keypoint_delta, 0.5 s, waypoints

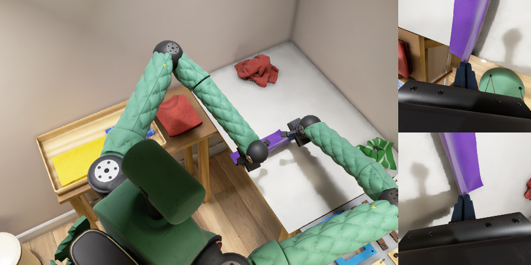R 349 1548 1052, -19 91 37, -42 -42 80, 2. L 129 1551 937, -20 90 38, 42 43 -80, 2. Base. Camera 1620, -3 82 57, 100 4 0

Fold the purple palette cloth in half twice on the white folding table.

R518539464483484531488483522 L519537463483484532488484522 B500500500
